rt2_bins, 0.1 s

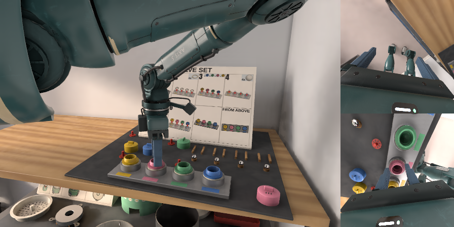R 274 -421 880, 0 1 -100, -99 13 0, 41. L 398 124 1057, 0 0 -100, 0 -100 0, 110. Base. Camera -245 -308 1141, 93 -27 -26, -28 -96 -1

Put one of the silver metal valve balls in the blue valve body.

0 127 113 131 128 128 128 159 128 128 128 128 128 128 0 128 128 128
